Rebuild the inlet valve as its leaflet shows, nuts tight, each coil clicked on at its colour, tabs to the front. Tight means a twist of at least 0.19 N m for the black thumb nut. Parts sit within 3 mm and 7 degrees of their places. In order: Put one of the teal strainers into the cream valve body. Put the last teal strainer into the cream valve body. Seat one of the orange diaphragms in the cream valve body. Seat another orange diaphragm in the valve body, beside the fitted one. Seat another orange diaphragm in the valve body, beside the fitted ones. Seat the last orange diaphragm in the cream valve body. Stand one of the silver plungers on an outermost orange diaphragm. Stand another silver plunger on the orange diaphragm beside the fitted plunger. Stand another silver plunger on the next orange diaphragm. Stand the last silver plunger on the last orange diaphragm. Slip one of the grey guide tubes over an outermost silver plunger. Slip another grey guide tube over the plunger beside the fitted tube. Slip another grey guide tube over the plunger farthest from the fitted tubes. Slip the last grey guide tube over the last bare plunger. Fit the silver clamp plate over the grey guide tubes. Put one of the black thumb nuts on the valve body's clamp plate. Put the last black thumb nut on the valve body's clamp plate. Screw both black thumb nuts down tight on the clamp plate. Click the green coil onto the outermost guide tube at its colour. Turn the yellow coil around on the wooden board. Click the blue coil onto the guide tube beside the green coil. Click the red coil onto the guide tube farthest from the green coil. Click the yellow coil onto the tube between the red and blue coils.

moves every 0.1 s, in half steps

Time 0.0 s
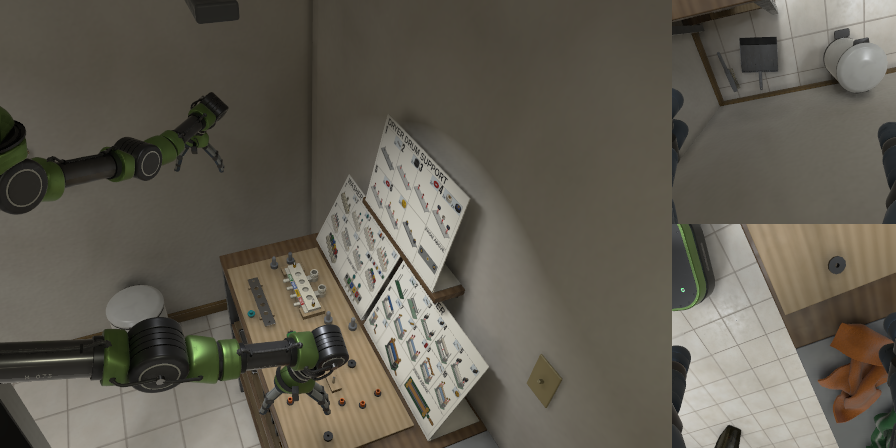C540 R483782413500600500600500509126t500425646i512574647m488574647e424697386 L389758621500600500400500491126t500575645i512426647m488426647e368700544

R492496496t500501500i500499500m500499500 L496496494t500499500i500501500m500501500
R502504510506492492500t500509500i500491500m500491500e486522504 L526506480504510498500t500491500i500509500m500509500
R516514534512480478500t500512500i500488500m500488500e468556506 L570520459508528492500t500488500i500512500m500512500
R517520554518466468500t500511500i500489500m500489500e456582509 L613524425512546490500t500489500i500511500m500511500
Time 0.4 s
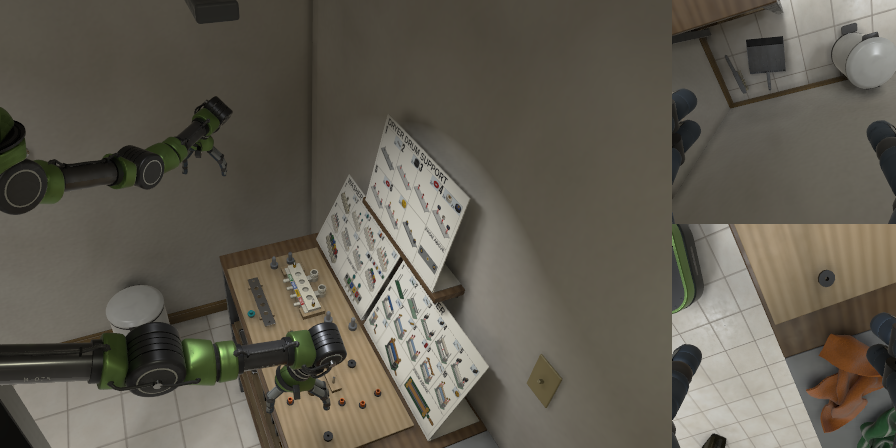C540 R485784417507600504598492516111t500435646i512563647m488563647e422701386 L396760618503600502400503501112t500565646i512436647m488436647e370704541

R511514560520456468500t500510499i500490499m500490499e452578513 L631514398514556488500t500489500i500511500m500511500
R499508564520446470500t500511500i500489500m500489500 L640504368514564488500t500489500i500511500m500511500
R485502570518436470500t500511500i500489500m500489500 L642500334512568490500t500489500i500511500m500511500
R467498576516428468500t500512500i500488500m500488500 L640500304510574492500t500489500i500511500m500511500
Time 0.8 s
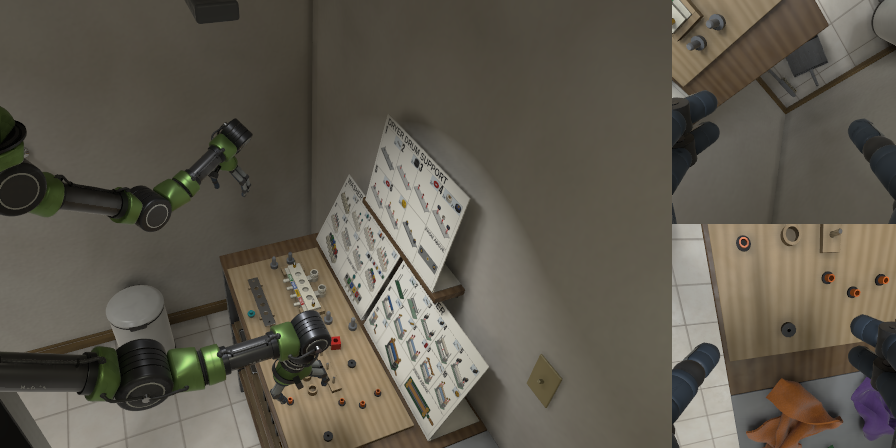C540 R486786430520596521584472546086t500448646i512551647m488551647e412716388 L422761594511599508408507539086t500552646i512449647m488449647e376724522

R449494575514420466500t500511500i500489500m500489500 L633502280506576496500t500489500i500511500m500511500
R431494567512414466500t500511500i500489500m500489500 L613504263504580498500t500489500i500511500m500511500
R413492555508410468500t500512500i500488500m500488500 L585506249502582498500t500489500i500511500m500511500
R398490539502408470500t500512500i500488500m500488500 L553506241502582500500t500489500i500512500m500512500
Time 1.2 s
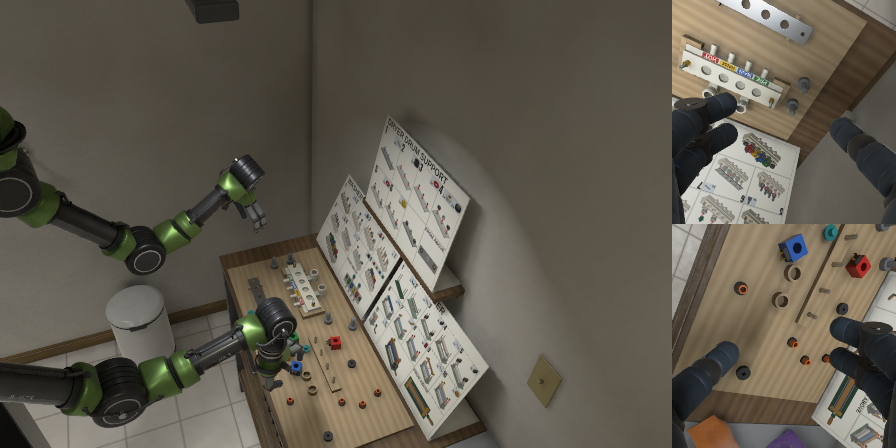C540 R474785442522589540543454578058t500462646i512537647m488537647e397732389 L442762552516599505438506578060t500539646i512462647m488462647e377739497

R384484521498406472500t500508500i500493500m500493500 L521506240500580502500t500488500i500512500m500512500
R376478501492408474500t500506499i500495499m500495499 L493506250500578504500t500494499i500505499m500505499
R370470480486410476500t500502500i500498500m500498500 L469510268498576506500i500502500m500502500
R368464464480414478500t500505499i500496499m500496499 L448514291496574508500t500494498i500505499m500505499
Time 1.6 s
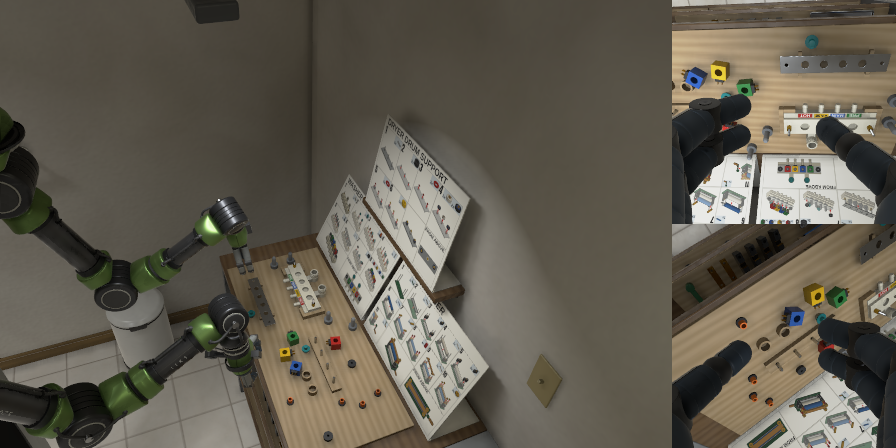C540 R452780442512588545488456589045t500469645i512531646m488531646e378745383 L441764509514599499480504598044t500531645i512470647m488470647e366750476

R373460451476416480500t500514496i500489498m500489498 L432518317496570512500t500485497i500512498m500512498
R381460437472422484500t500502500i500499500m500499500 L422522341498566514500t500499500i500502500m500502500
R393460427468428486500t500497501i500500501m500500501 L416524367500562512500t500504502
R407462421466436488500i500503501m500503501 L417526391502558510500t500507502
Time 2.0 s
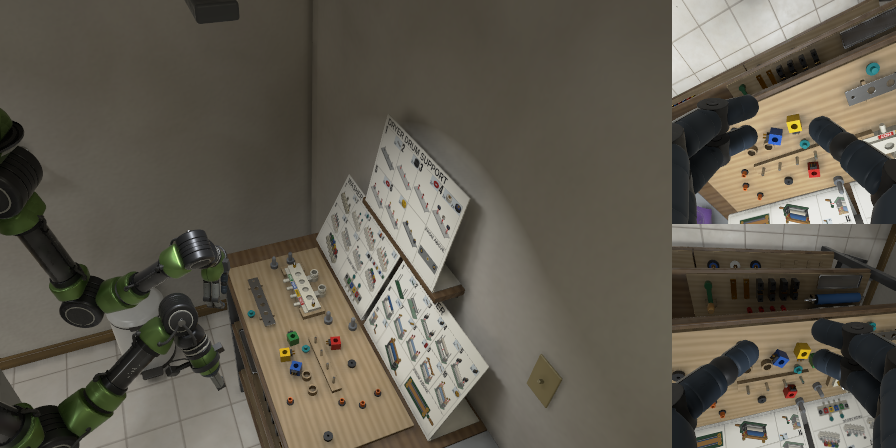C540 R431773430504594533443475578038t500473645i512527646m488527646e362753375 L427768482505600495520504598036t500527645i512474646m488474646e349755466

R419466421466442492500 L421528415502554506500
R431470423464448494500 L429530435504548504500
R443474427466456498500 L441532453504542502500
R457478433468462498500 L454536467506536502500
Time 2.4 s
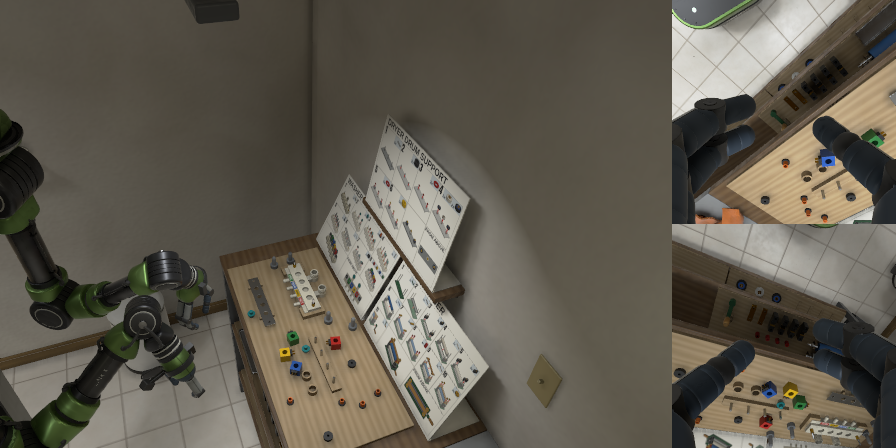C540 R419768416501599513421492560040t500471645i512528646m488528646e353756368 L415773470502600497547501588039t500529646i512473646m488473646e332757466

R471484442470470500500 L468540480506528504500
R481488456476476500500 L480538488504520504500
R490494474484486502500 L490526494
L494510498500504500500
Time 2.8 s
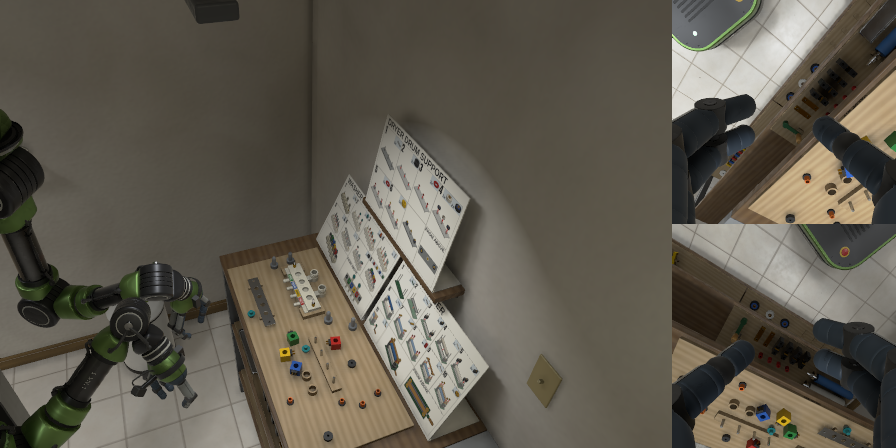C540 R416767409500600500413500550040t500471645i512528646m488528646e350756365 L412779468499600500557500582039t500529646i512473646m488473646e324757467

hold
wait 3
R496498498
L496498498
R496498498
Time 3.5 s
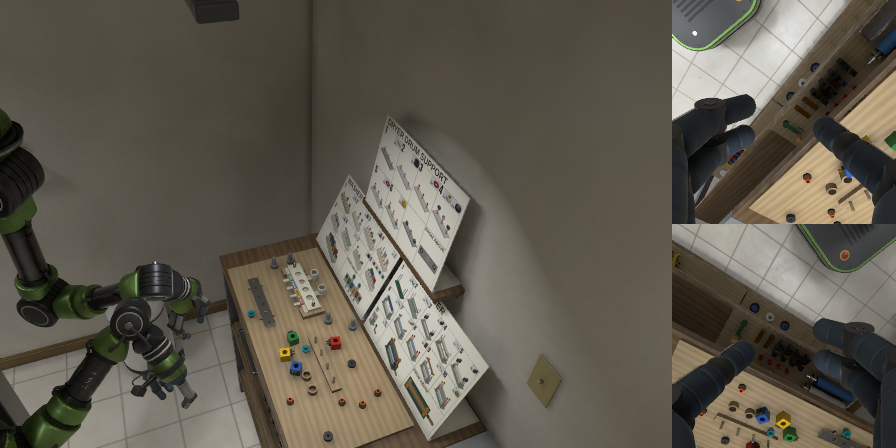C540 R416767409499600499413500550040t500471645i512528646m488528646e350756365 L412779468500600500557500582039t500529646i512473646m488473646e323757467

hold
hold
B501501501
B505506504
B512515510
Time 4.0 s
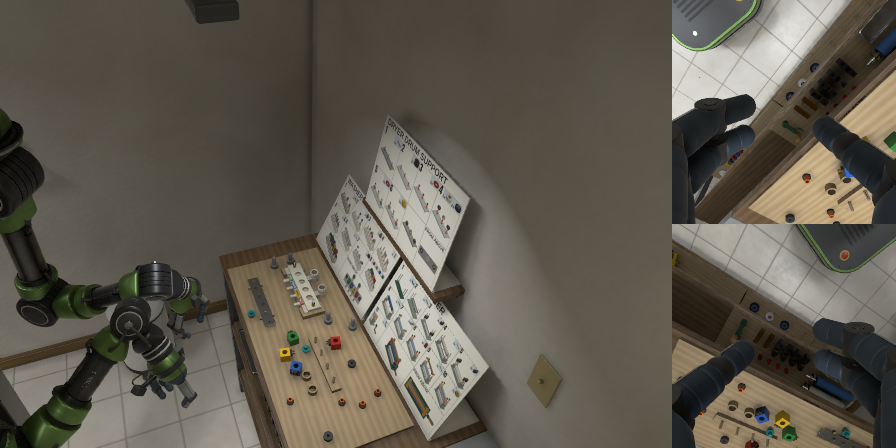C540 R416766409499600500413500549040t500471645i512528646m488528646e351756366 L412779469500600500557500582039t500529646i512473646m488473646e324757468

B520524517
B527532522
B532539527
B536545531
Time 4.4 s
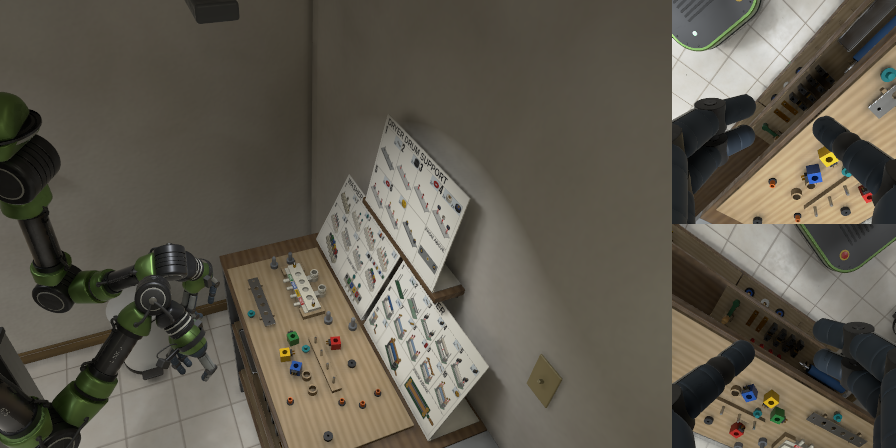C540 R426766429500600500410500544040t500471645i512528646m488528646e363756383 L417779489500600500551500586039t500529646i512473646m488473646e329757482

B539549534
R496498500 B541551535
B542552536
B541551536
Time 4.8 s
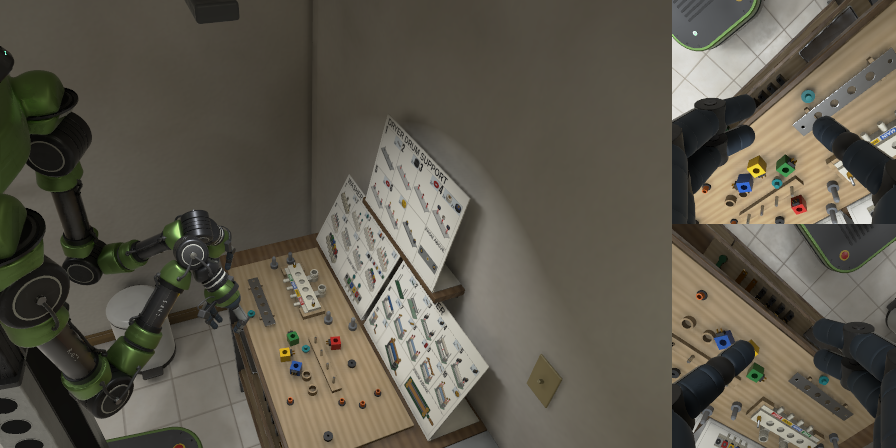C540 R438766465499600499406500534040t500471645i512528646m488528646e380756411 L423779523500600500542500591039t500529646i512473646m488473646e336757507

B539549535
B536546532
B533540528
B528533523
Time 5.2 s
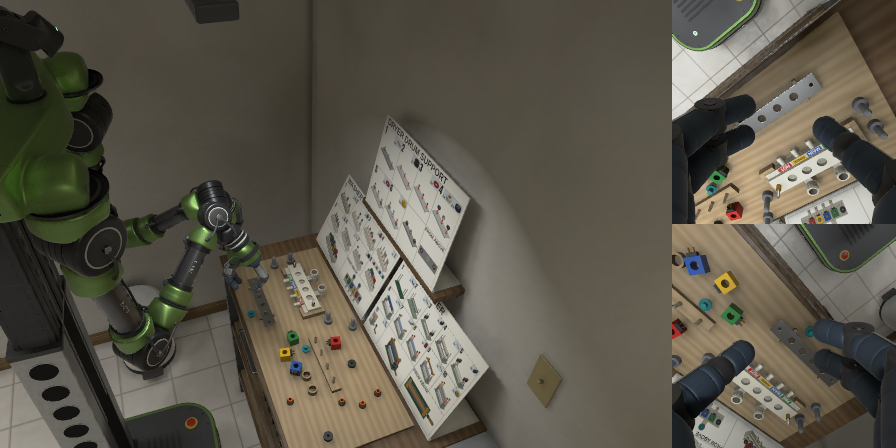C540 R446766498499600499403500525040t500471645i512528646m488528646e393756438 L425779554500600499533501594039t500529646i512473646m488473646e340757529

B521526518
B514518512
B507508506
hold
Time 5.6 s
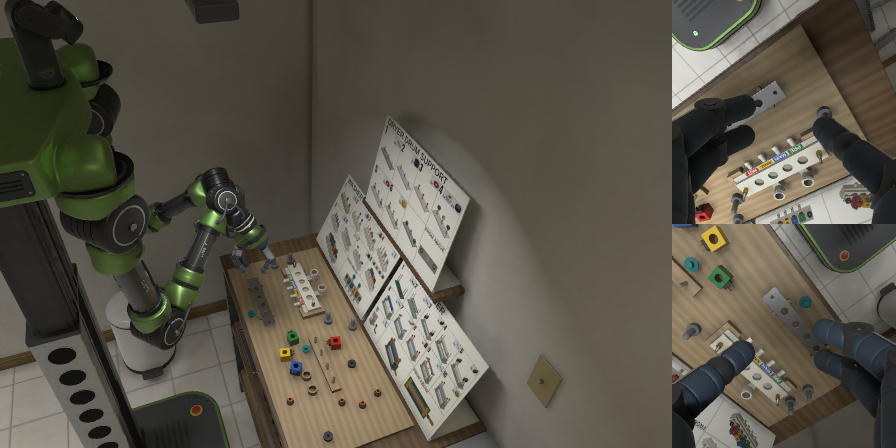C540 R448766512500600499402500521040t500471645i512528646m488528646e398756449 L425779567500600499529501596039t500529646i512473646m488473646e341757539

hold
hold
hold
hold
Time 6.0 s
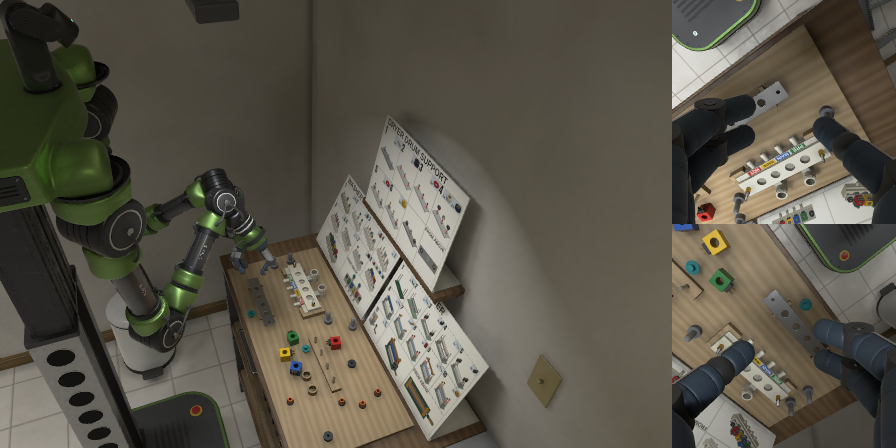C540 R448766510500600500402500521040t500471645i512528646m488528646e398756450 L425779566500600500530500596039t500529646i512473646m488473646e342757539

hold
hold
hold
hold
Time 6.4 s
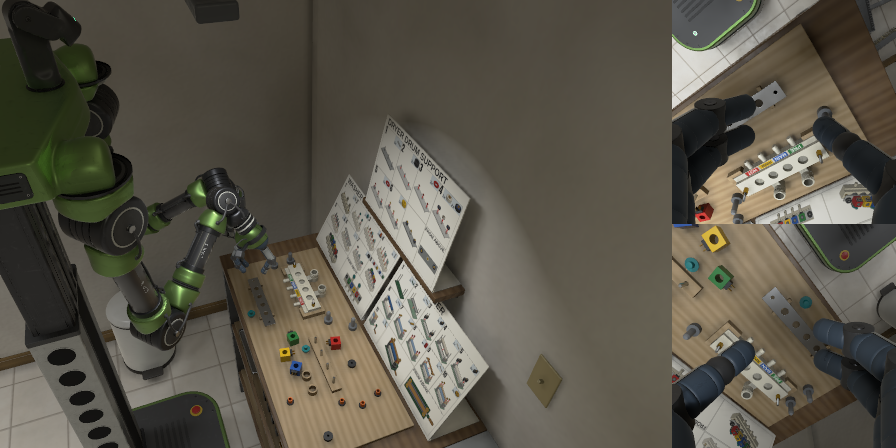C540 R448766511499600499402500521040t500471645i512528646m488528646e398756450 L426779567500600500529500596039t500529646i512473646m488473646e342757539

hold
hold
hold
R498506500e500506500 L498506500e500506500
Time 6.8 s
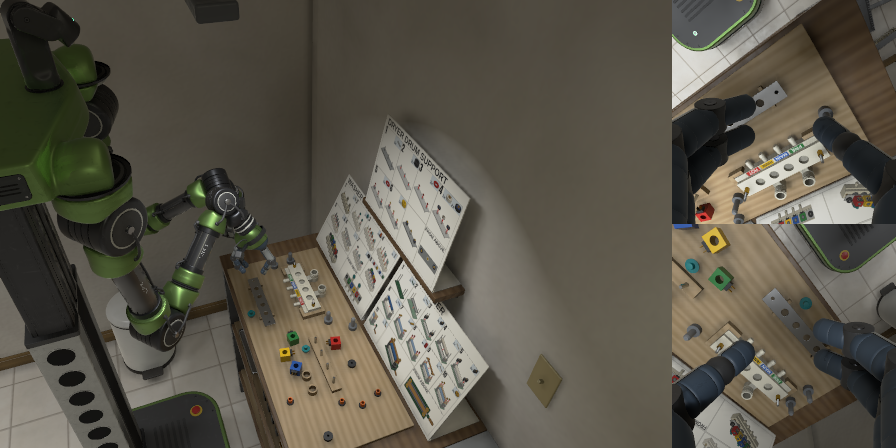C540 R448766511500600499402500521040t500471645i512528646m488528646e398756450 L425779566500600500530500596039t500529646i512473646m488473646e342757539

R498520498e500522500 L498520498e500522500
R498538498e500538500 L498538498e500538500
R498550498e500548498 L498550498e500548500
R498552498e500550498 L498552498e500550500
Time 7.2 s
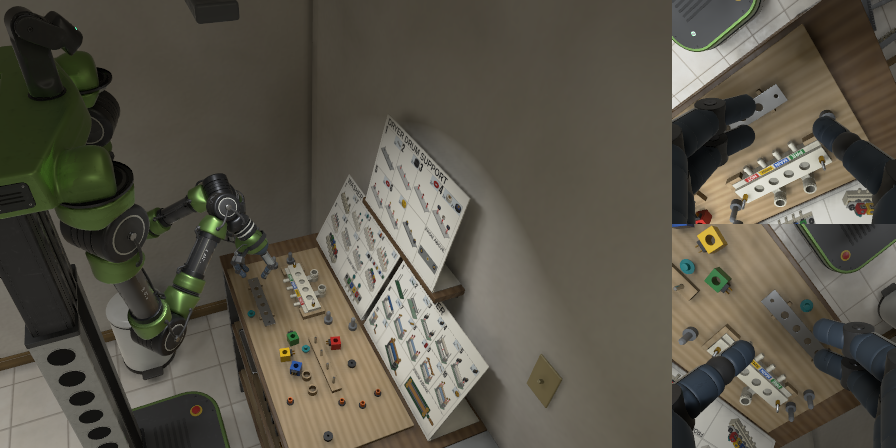C540 R448772511500600499402500521040t500471645i512528646m488528646e398762449 L425785566500600500530500596039t500529646i512473646m488473646e341762539

R498546498e502550502 L498544498e502550500
R498528498e502536504 L498528498e504536500
hold
hold
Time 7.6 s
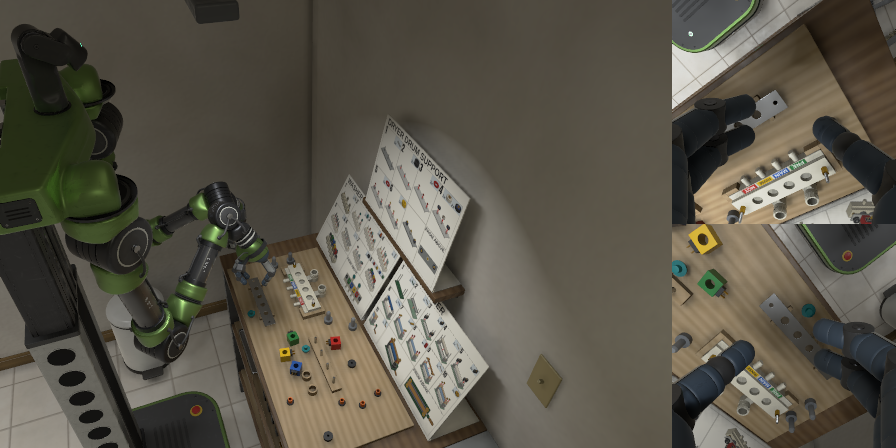C540 R448778511499600499402500521040t500471645i512528646m488528646e398768450 L425791566500600500529500596039t500529646i512473646m488473646e342769539

hold
hold
hold
R496510502 L504504506500504500500
R494522506 L510510514500508500500
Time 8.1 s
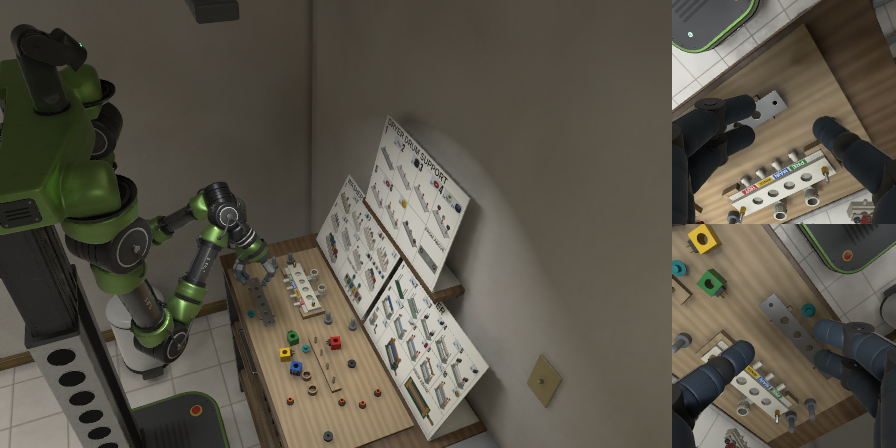C540 R448779511500600499402500521040t500471645i512528646m488528646e398768450 L426791567500600500531500595039t500529646i512473646m488473646e342769539

R490544512500502502500 L522520526500516500500
R488566520502504504500t500504500i500496500m500496500 L532530538500522498500
R484590528502506506500t500505500i500495500m500495500 L537536546500528498500
R480604534502506506500 L539540550502530498500
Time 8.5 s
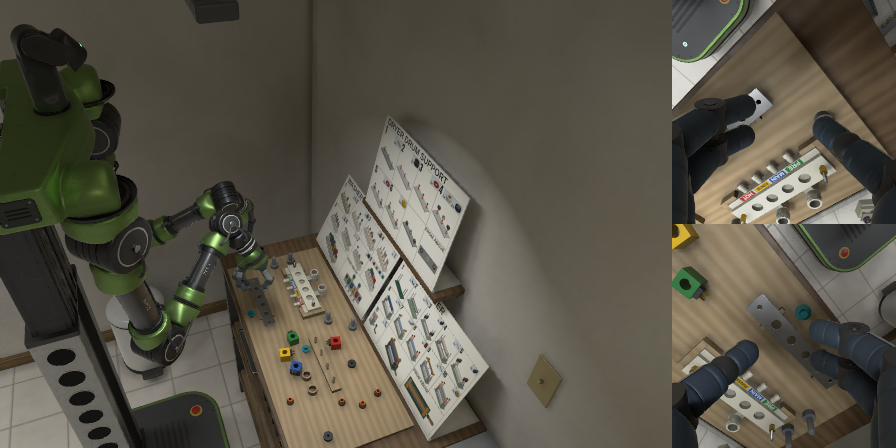C540 R445792515497600500403497524033t500475645i512524646m488524646e397769448 L431796574500600499544501590039t500529646i512473646m488473646e344769539

R478612536504506506500t500505500i500495500m500495500 L531546544502526498500
R480612534504504504500t500501500i500499500m500499500 L524550532502520498500
R484604528504504504500t500507498i500495499m500495499 L512544518500512498500
R488592520t500502500i500498500m500498500 L504534508
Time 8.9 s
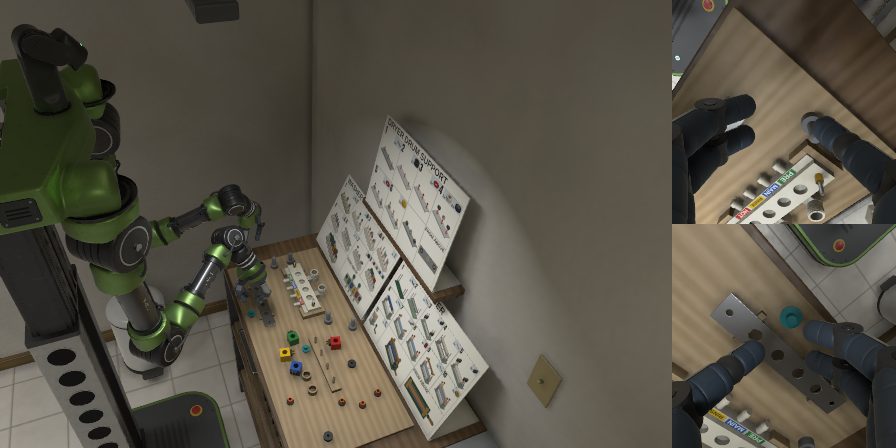C540 R442811521494600501404494526024t500480644i512520646m488520646e396769447 L436805580500600500554500584039t500529646i512473646m488473646e346769539

R492570512502502502500t500506499i500495499m500495499 L500520500
R494548506t500499501i500499500m500499500 L498510498
R498524502t500504499i500496499m500496499
Rt500498501i500501501m500501501
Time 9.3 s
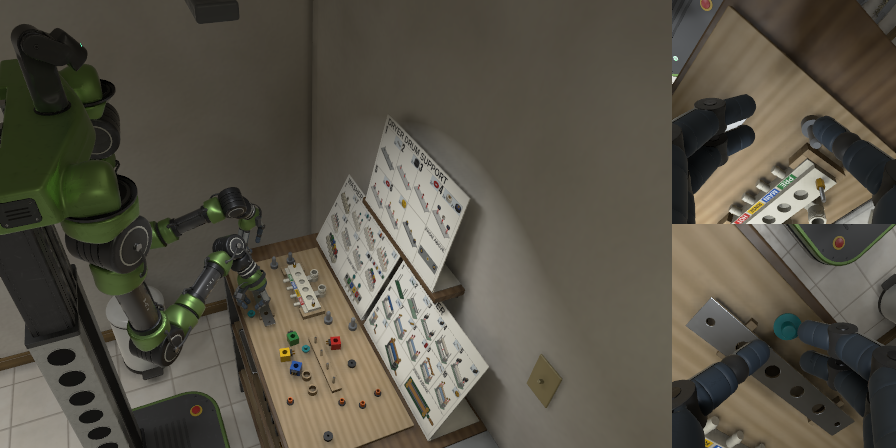C540 R442819523493600502404493527018t500482644i512517646m488517646e396769447 L436807580500600500554500584039t500529646i512473646m488473646e346769539

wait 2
R498498498
R498500498
R498506500500502500500
R500514502t500504500i500496500m500496500
